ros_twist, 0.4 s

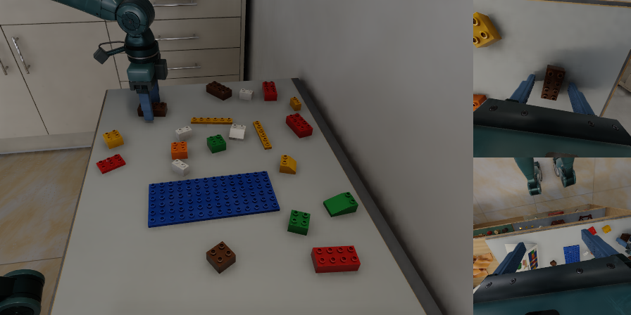R 351 -34 286, 0 0 -100, 0 100 0, 110. L 575 327 28, 0 0 -100, 23 97 0, 65. Base. Camera 616 -374 463, 17 73 -66, 98 -22 2

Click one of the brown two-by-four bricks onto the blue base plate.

right_twist: {linear: {x: 0.000, y: 0.000, z: 0.000}, angular: {x: 0.00, y: 0.00, z: 0.00}}
right_gripper: {position: 0.110}
left_twist: {linear: {x: 0.000, y: 0.000, z: 0.000}, angular: {x: 0.00, y: 0.00, z: 0.00}}
left_gripper: {position: 0.022}
cmd_vel: {linear: {x: 0.000, y: 0.000}, angular: {z: 0.000}}
